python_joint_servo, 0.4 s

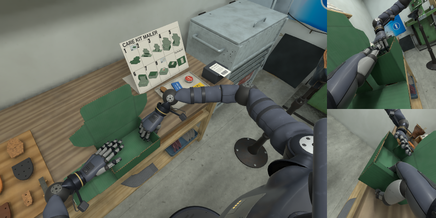R joints 69 40 -85 84 113 -52 -60, 535 -94 837, 0 13 -99, 3 99 13, 17, tips 16 32 123, 21 64 125, 4 66 125, -13 64 122, -28 64 109. L joints 41 39 -51 73 129 -61 -80, 540 112 835, -4 -60 -80, -20 79 -58, 30, tips 57 -103 74, 27 -143 97, 4 -153 102, -17 -145 98, -39 -123 85. Torso joints 670. Base. Camera 205 178 1578, 44 -46 -78, -69 -72 4
right.servo_j([1.201, 0.702, -1.479, 1.471, 1.970, -0.900, -1.049])
right.gripper.move(0.017)
right.move_thumb(0.016, 0.032, 0.123)
right.move_index(0.021, 0.064, 0.125)
right.move_middle(0.004, 0.066, 0.125)
right.move_ring(-0.013, 0.064, 0.122)
right.move_little(-0.028, 0.064, 0.109)
left.servo_j([0.719, 0.677, -0.887, 1.271, 2.258, -1.059, -1.395])
left.gripper.move(0.030)
left.move_thumb(0.057, -0.103, 0.074)
left.move_index(0.027, -0.143, 0.097)
left.move_middle(0.004, -0.153, 0.102)
left.move_ring(-0.017, -0.145, 0.098)
left.move_little(-0.039, -0.123, 0.085)
torso.move(0.670)
base.move(0.000, 0.000, 0.000)

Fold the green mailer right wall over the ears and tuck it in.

right.servo_j([1.119, 0.722, -1.397, 1.445, 2.075, -0.894, -1.184])
right.gripper.move(0.000)
right.move_thumb(0.017, 0.040, 0.121)
right.move_index(0.021, 0.060, 0.124)
right.move_middle(0.004, 0.063, 0.124)
right.move_ring(-0.013, 0.062, 0.121)
left.servo_j([0.712, 0.667, -0.888, 1.248, 2.262, -1.069, -1.405])
left.gripper.move(0.031)
left.move_thumb(0.058, -0.102, 0.074)
left.move_little(-0.040, -0.122, 0.087)
